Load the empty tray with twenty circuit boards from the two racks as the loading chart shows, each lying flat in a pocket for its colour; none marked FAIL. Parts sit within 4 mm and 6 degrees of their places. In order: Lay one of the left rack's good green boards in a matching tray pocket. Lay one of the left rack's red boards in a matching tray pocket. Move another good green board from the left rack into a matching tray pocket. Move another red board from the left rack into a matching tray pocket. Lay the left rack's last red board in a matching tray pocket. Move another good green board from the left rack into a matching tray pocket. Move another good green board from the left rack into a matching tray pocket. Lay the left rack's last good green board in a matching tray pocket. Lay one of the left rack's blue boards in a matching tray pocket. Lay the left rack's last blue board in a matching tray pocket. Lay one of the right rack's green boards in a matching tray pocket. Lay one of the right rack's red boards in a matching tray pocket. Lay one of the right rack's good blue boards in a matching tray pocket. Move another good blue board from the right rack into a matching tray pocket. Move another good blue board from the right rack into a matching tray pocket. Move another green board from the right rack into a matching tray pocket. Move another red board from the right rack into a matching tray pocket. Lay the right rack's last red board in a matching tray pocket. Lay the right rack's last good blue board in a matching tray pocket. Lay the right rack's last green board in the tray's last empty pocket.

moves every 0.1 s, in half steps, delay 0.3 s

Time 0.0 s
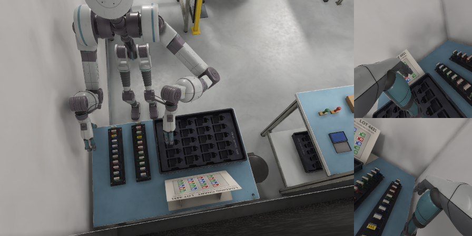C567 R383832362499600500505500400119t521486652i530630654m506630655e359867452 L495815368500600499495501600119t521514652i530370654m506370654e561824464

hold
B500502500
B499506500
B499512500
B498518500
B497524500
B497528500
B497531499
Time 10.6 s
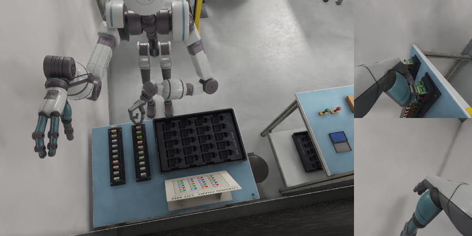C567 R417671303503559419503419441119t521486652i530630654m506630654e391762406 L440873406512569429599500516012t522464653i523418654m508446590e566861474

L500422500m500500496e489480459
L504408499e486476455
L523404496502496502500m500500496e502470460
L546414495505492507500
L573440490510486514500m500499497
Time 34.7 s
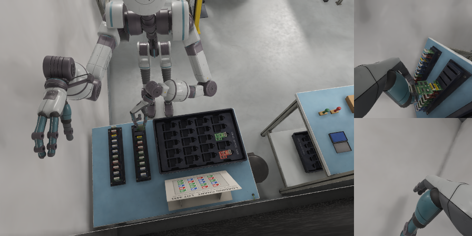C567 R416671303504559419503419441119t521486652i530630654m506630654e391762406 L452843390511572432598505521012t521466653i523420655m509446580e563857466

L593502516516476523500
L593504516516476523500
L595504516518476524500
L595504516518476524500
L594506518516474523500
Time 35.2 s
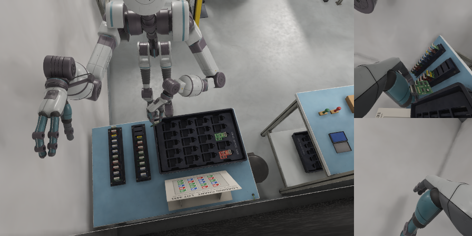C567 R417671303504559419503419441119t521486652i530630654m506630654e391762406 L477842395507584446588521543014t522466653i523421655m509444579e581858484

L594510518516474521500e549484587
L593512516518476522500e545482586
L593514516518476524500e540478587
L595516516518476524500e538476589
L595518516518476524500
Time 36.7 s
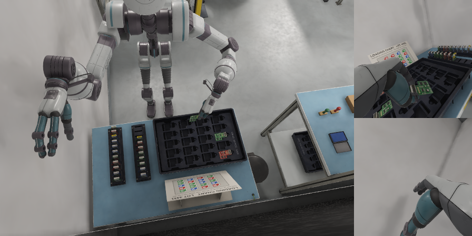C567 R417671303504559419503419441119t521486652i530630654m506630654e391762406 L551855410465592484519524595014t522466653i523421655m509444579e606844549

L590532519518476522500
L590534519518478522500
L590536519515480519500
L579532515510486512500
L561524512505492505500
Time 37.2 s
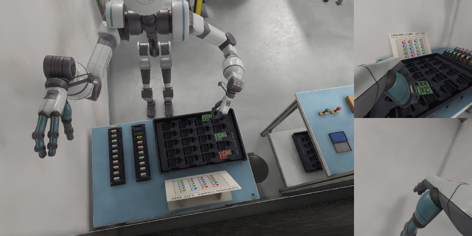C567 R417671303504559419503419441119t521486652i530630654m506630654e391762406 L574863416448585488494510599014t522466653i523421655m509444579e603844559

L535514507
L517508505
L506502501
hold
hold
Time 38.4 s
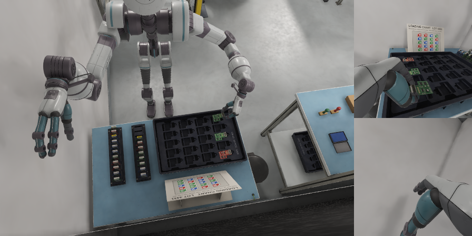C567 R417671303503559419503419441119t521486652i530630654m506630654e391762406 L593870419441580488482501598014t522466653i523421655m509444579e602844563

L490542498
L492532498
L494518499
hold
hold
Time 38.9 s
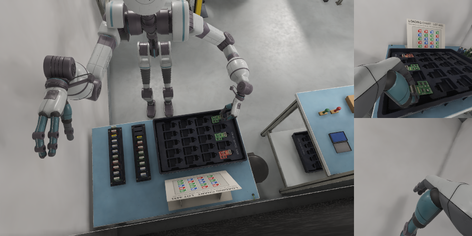C567 R417671303503559419503419441119t521486652i530630654m506630654e391762406 L591879419440579490482500598014t522466653i523421655m509444579e600846562

L500500500
hold
Lt503486497i502513496
Lt501495499i501505499
L500502500t500501500i500499500
hold
L500500498t500501500
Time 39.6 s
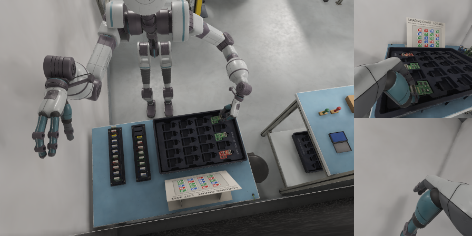C567 R417671303503559419503419441119t521486652i530630654m506630654e391762406 L591880419440579489482500598014t522466653i523421655m509444579e599847562

L501498494i500499500
L501494494t500503500i500497500
L501482496t500507500i499492500m500501504
L498468498i499492500m500502508
L487448495498504498500t500504500m500502509
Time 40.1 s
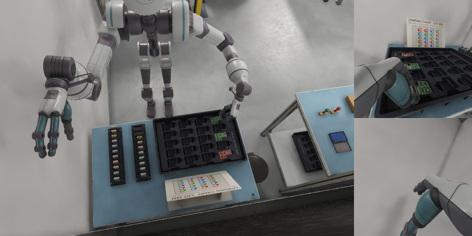C567 R417671303503559419503419441119t521486652i530630654m506630654e391762406 L591880419440579489482500598017t522469653i523418655m509444579e600847562

L469432492495508493500t499500500m500500507
L440440482490514486500t500499500i500500499m499500506
L413460475486520479500
L402476471482524476500e504508470
L401486473482524476500e500512465
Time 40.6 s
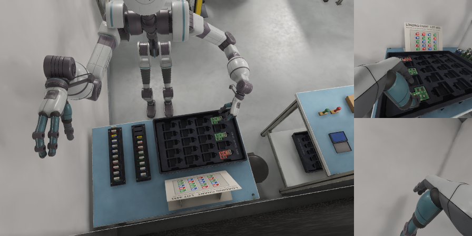C567 R417671303503559419503419441119t521486652i530630654m506630654e391762406 L588870417442581490485502599027t521475653i522410655m509446589e603844561

L401492473482524476500e501512464
L401494473482526476500e502510458
L401494475480526476500
L401494475480526476500
L401496475482526476500
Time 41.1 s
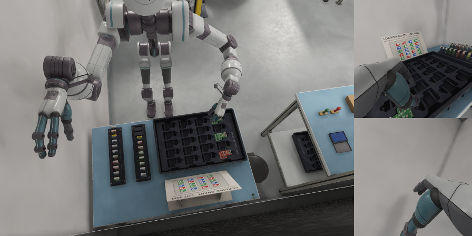C567 R417671303503559419503419441119t521486652i530630654m506630654e391762406 L564864410458590488508517598026t521474653i523410654m508446592e605845552

L403496473482524476500
L403496473482524476500e478530437
L401496475480526478500
L401496475480526476500
L401496475482526476500
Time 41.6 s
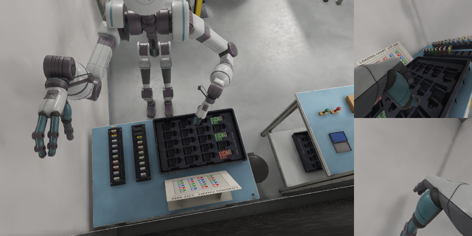C567 R417671303503559419503419441119t521486652i530630654m506630654e391762406 L538862403477595480536528589026t521474653i523410654m508446592e604848538

L401494475482526476500
L403496475482524476500
L403498477482524476500e450528429
L403496477482526476500e448526429
L403496477482526476500
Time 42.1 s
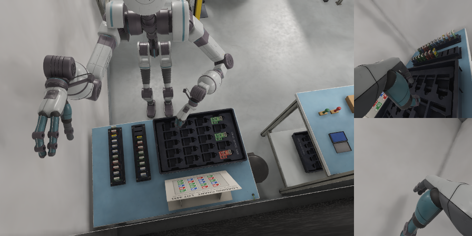C567 R417671303503559419503419441119t521486652i530630654m506630654e391762406 L513861395493594467562530573026t521474653i523410654m508446592e596856518

L403496475482526476500
L403498475482526476500
L405498476480526476500
L405498478480526476500
L405498476482524476500
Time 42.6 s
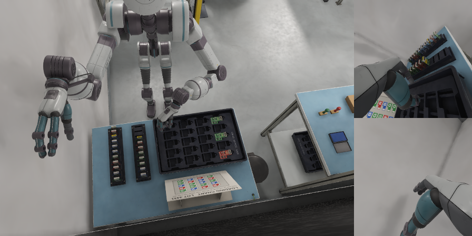C567 R417671303503559419503419441119t521486652i530630654m506630654e391762406 L487860388505588452582523552026t521474653i523410654m508446592e582862498

L405502474482524476500
L406508472484526477500
L411524465485522481500
L424540461488516488500
L456552465495508493500m500500501
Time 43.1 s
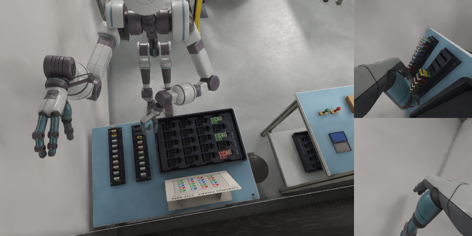C567 R417671303503559419503419441119t521486652i530630654m506630654e391762406 L462860381512576436595509528026t521474653i523410654m508446592e567862478

L485550473
L501536484500502502500
L505520493
L505508497
hold
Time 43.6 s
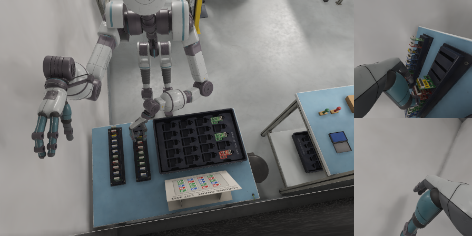C567 R416671303503559419502419441119t521486652i530630654m506630654e391762406 L446870371513569429599499516026t521474653i522410654m508446593e556862469

hold
hold
hold
hold
Lt500497500i500502500
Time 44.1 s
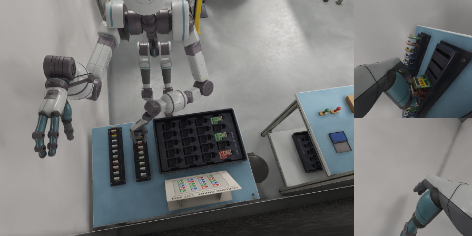C567 R417671303503559419503419441119t521486652i530630654m506630654e391762406 L446872370511569429599500516026t521474653i522410654m508446593e557863470

L500502500t500495500i500503500
L500504498
Lt500496500i500503500
Lt500496500i500503500
Lt500496500i500503500
Lt500496500i500503500
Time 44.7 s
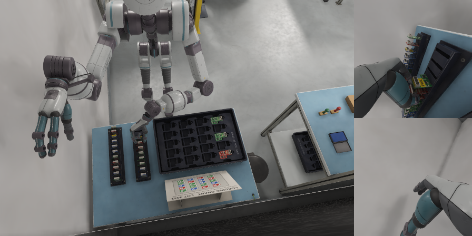C567 R417671303503559419503419441119t521486652i530630654m506630654e391762406 L446873370511569429599500516020t522469653i523412654m508446593e557863470

Lt500496500i500503500
Li500504500
L500498500t500497499i500503499m500500499
L500492500t500491497i501509498m500500497
L502482500t501484495i502515496m500501496
L500464500t501483495i502516496m500500496
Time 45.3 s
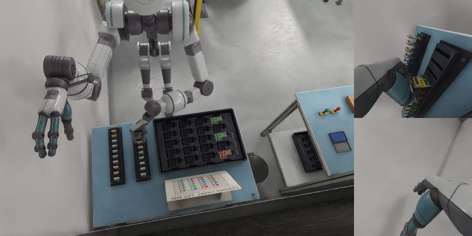C567 R417671303503559419503419441119t521486652i530630654m506630654e391762406 L446873370511569429599500516013t522464653i523416655m508446593e557863470

L500444502i503517496m500500496
L500424502m501500496
L504408501m500500496
L522406504504496503500t502483495m500500496
L545412509505492507500
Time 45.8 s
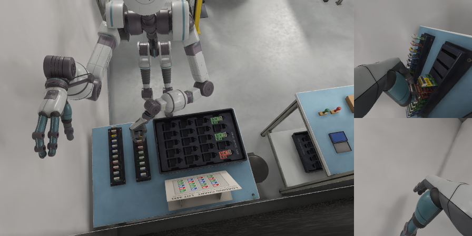C567 R417671303503559419503419441119t521486652i530630654m506630654e391762406 L446865370511569429599500516011t521463652i523417654m508446588e557861467

L571440514510486514500m500500496e536494513
L588468517515480519500e546506537
L596490518518476522500e553512553
L597496516518476524500m500498498e553510561
L595502516518476524500
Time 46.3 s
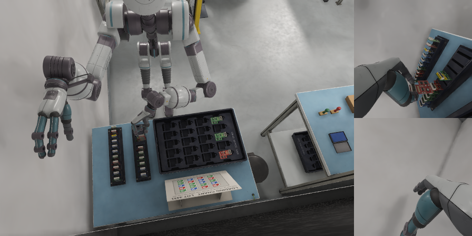C567 R416671303504559419503419441119t521486652i530630654m506630654e391762406 L455843372511572432598505521011t521462652i524417655m509446582e561855462

L594504518518474524500
L594504518518474524500
L595504516518476524500t503484495
L595504516518476524500
L592506518516476523500e540502569
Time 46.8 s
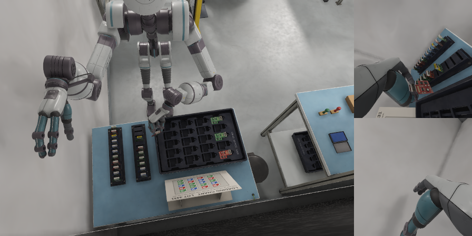C567 R417671303504559419503419441119t521486652i530630654m506630654e391762406 L480842378506584447588521543012t521462652i524417655m509444579e575858478

L592510518516476521500e535502570
L594512518518474522500e534498570
L595512516518474524500e532496569
L593518516518476524500e530496569
L592520518518476524500e526496568
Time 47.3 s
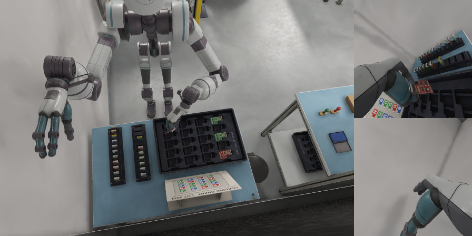C567 R417671303504559419503419441119t521486652i530630654m506630654e391763406 L505844383496592461570530565012t522462652i524417655m509444579e587858497

L594518518518476524500e522494565
L592522518518476522500e516496564
L592524518518476522500e511496559
L592524518516476521500
L592526518518476524500
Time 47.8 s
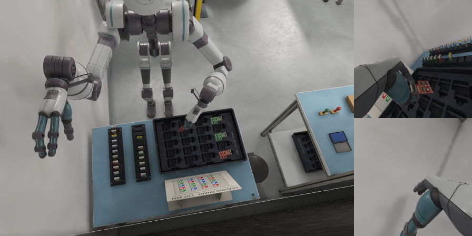C567 R417671303504559419503419441119t521486652i530630654m506630654e391762406 L530848389482595474546531583012t522462652i524417655m509444579e595856515

L590528517518476524500
L590528517518476524500e498502542
L590530517518476522500e495504538
L590532517518476522500
L590532519518476522500
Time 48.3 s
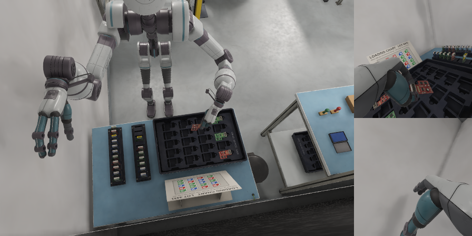C567 R417671303504559419503419441119t521486652i530630654m506630654e391762406 L554855394465592484520524595012t522462652i524417655m509444579e597855530

L590534519518476522500
L592536520516478521500t503484496
L590536519515480519500
L576532517510486512500
L561524514505492505500
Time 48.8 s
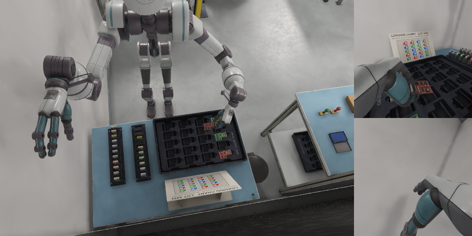C567 R417671303504559419503419441119t521486652i530630654m506630654e391762406 L577863399448585489494510599012t522462652i524417655m509444579e596856539

L537514507
L518506503
L506502501500500500500e496504497
hold
hold
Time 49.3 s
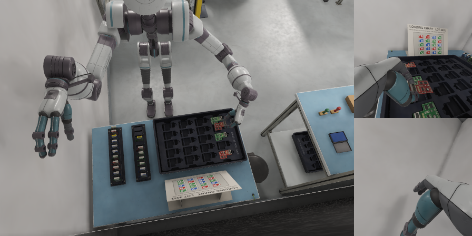C567 R417671303503559419503419441119t521486652i530630654m506630654e391762406 L595870403440579489483501599012t523463653i524417655m509444579e597854542

hold
hold
hold
hold
L497512504498498498500
L495526505499498496500
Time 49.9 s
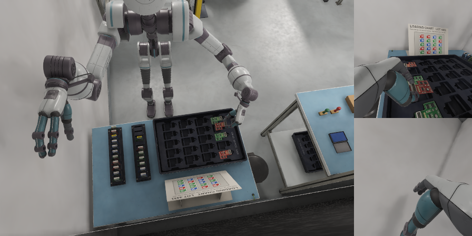C567 R417671303503559419503419441119t521486652i530630654m506630654e391762406 L596870403440579489483501599012t523463653i524417655m509444579e597855542

L491538504499498496500
L489540502497498495500
L492534500
L496520501
L498506500
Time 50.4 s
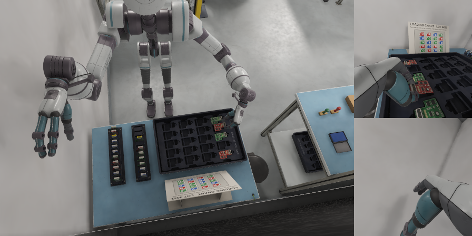C567 R417671303503559419503419441119t521486652i530630654m506630654e391762406 L595876404442581487482503598012t523463653i524417655m509444579e595857544

L498502500
hold
hold
L500500500t502488497i501513497
L500502500t500496499i500504499
Lt500501500i500499500
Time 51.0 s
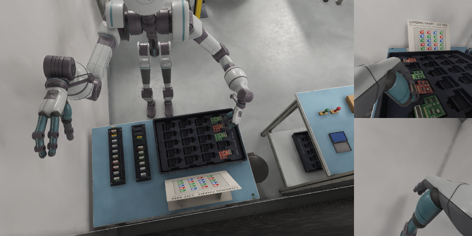C567 R417671303503559419503419441119t521486652i530630654m506630654e391762406 L594880404443581486481504598012t523463653i524417655m509444579e592858545

hold
L500496500t500501500
L500492500i500499500
L500484500t500503500i500497500
L498472500t500509500i499493500m500501504
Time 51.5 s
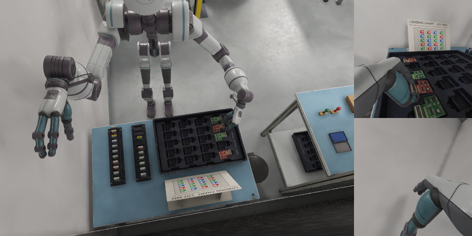C567 R417671303503559419503419441119t521486652i530630654m506630654e391762406 L594880404443581486481504598015t523465653i523415655m509444579e592858545

L488450498498502498500t499508500i499495500m500500507
L473434493497502495500i499498500m500500507
L442440485492504486500m500500508
L410458479488506477500m500501506e489512492
L390474477485510473500i500501500m500501505e478522488
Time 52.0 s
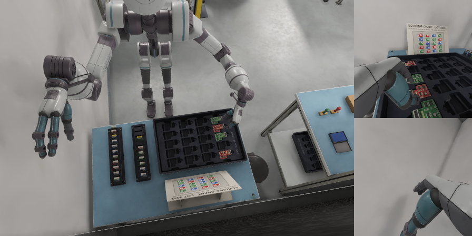C567 R417671303503559419503419441119t521486652i530630654m506630654e391762406 L592872404444582486482505598025t522473653i522409655m509445584e594857545

L387484474483512472500t500501500m500500502
L387490474483512470500m500500502
L387494474485512471500
L389494475486514469500e473524460
L389494475486516469500e470524454
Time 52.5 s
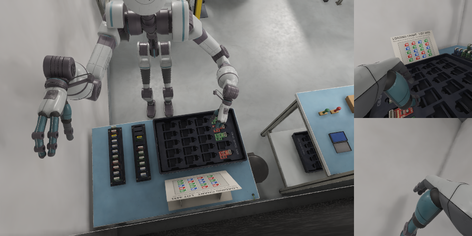C567 R416671303503559419503419441119t521486652i530630654m506630654e391762406 L568864397462590479492519598026t522474653i522410655m509446592e592859542

L389494475488518469500e471522448
L391494475488520469500e474518442
L394496478489522471500e475514440
L398496478491524472500e477512439
L403496477491524472500e478508435
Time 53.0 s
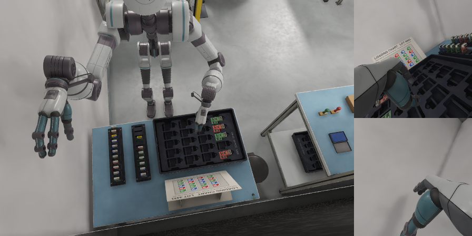C567 R417671303503559419503419441119t521486652i530630654m506630654e391762406 L539862390487595471513530594026t522474653i522410655m509446593e585865530

L404498480491526474500e478506437
L406498480490526476500e479504437
L410496479490528476500e481500437
L414498481490528476500
L416496482490528476500
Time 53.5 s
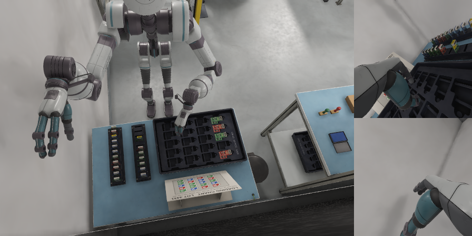C567 R417671303503559419503419441119t521486652i530630654m506630654e391762406 L513861384505593464542531585026t522474653i522410655m509446593e578868513

L418498482492530478500
L420498483492530478500
L422498483492530480500
L424498483490530480500
L426498484490532480500
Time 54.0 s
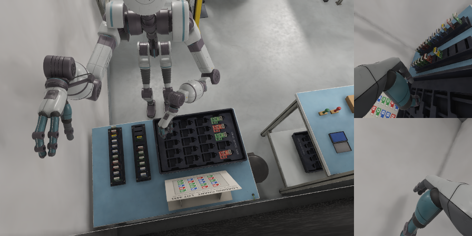C567 R417671303503559419503419441119t521486652i530630654m506630654e391762406 L488860378516586452571524567026t522474653i522410655m509446593e571867493

L427498486492532480500
L430498484491532482500
L430500483489532482500
L428504480489532482500
L429512478489530484500
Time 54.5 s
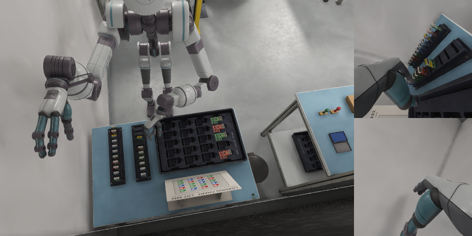C567 R417671303503559419503419441119t521486652i530630654m506630654e391762406 L470860373518579441588514545026t522474653i522410655m509446593e567863480

L430528470490526486500
L437544466494520489500
L459550468497512495500
L486548475
L503534486500502502500
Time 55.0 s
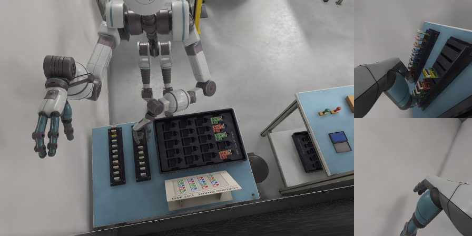C567 R417671303503559419503419441119t521486652i530630654m506630654e391762406 L449865365513570429598500518026t522474653i522410655m509446593e558858464

L505516493
L502506498
hold
hold
hold
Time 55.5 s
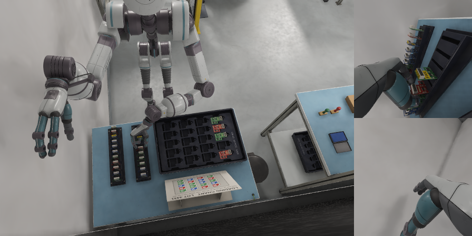C567 R417671303503559419503419441119t521486652i530630654m506630654e391762406 L448872361511569429599500516026t522474653i522410655m509446593e557859464

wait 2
Lt500497500i500504500
L500502498t500496500i501505500
Lt500496500i501505500
Lt499497500i500505500
Lt500497500i500505500
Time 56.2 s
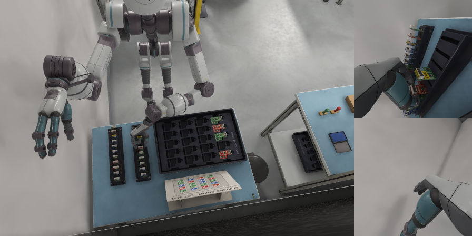C567 R417671303503559419503419441119t521486652i530630654m506630654e391762406 L448872362511569429599500516025t522474653i522411655m509446593e557859465

L502500500t500497500i500505500
Lt500497500i501505500
Lt500500501i500501500
Lt500495499i501507498m500500499
L500500498t501487497i502514496m500500496
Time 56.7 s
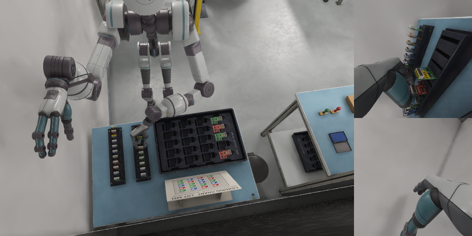C567 R417671303503559419503419441119t521486652i530630654m506630654e391762406 L448873361511569429599500516016t522468653i523418655m509446593e557859465

L500492498t502482495i503519494
L500480500t501483495m500500496
L500458500t501482495i503519494m500500496
L500440502m500500496
L500418502m500500496
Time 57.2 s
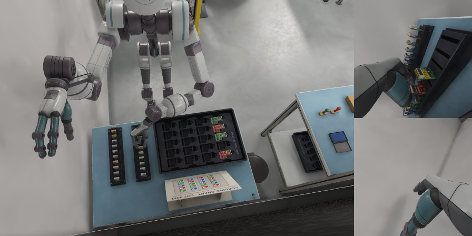C567 R417671303503559419503419441119t521486652i530630654m506630654e391762406 L448872361511569429599500516013t522466653i523420655m509446589e557859464

L504406501
L527404495505494505500m500500496
L554416492510488512500
L575444492513482519500m500500496
L583474491516476521500
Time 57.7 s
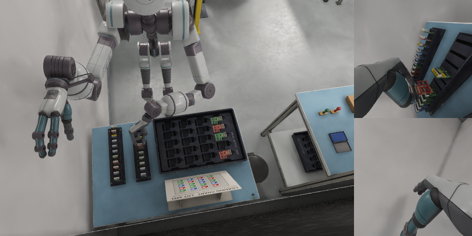C567 R417671303503559419503419441119t521486652i530630654m506630654e391762406 L448854361511569428599501516013t521466653i523421655m509445584e558854458

L583494490518474524500t503482496m500499498
L582498487518474524500
L581502489517476526500
L583502490517476526500
L583504490518474524500
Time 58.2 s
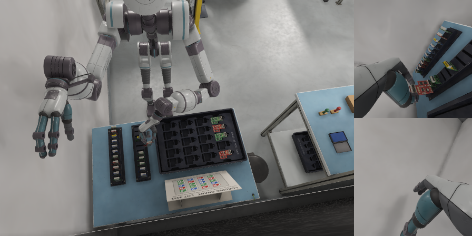C567 R417671303504559419503419441119t521486652i530630654m506630654e391762406 L467842360510579440593514533013t521466653i523421655m509445579e567851460

L583504490518474524500e521512537
L583506489518474524500
L583510489518474524500
L583512490516474523500
L581516489516476523500
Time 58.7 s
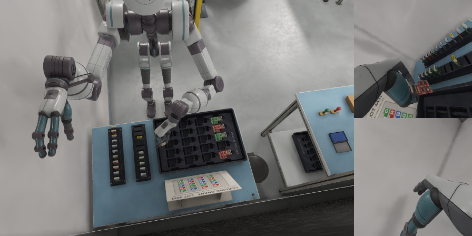C567 R417671303504559419503419441119t521486652i530630654m506630654e391762406 L489843358501589455578527556013t521466653i523421655m509445578e575853470

L581516491518476524500
L583518490518474524500
L583520491518474524500
L581522491517474526500
L581524491518476524500e503510525
